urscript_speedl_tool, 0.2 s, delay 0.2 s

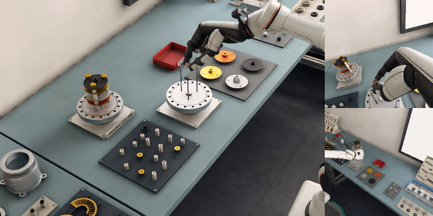R 41 899 1252, -63 70 -34, -47 0 88, 2, tips 22 49 176, 23 82 178, 10 64 89, -14 60 80, -31 59 73. Base. Camera 1079, -3 66 75, 100 5 0

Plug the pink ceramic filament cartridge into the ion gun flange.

speedl(in_tool([-0.129, 0.003, 0.125, 0.00, 0.00, 0.00]), a=5)
rq_move(255)
set_thumb([0.000, 0.000, 0.000])
set_index([0.000, 0.000, 0.000])
set_middle([0.000, 0.000, 0.000])
set_ring([0.000, 0.000, 0.000])
set_little([0.000, 0.000, 0.000])
set_base([0.000, 0.000, 0.00])
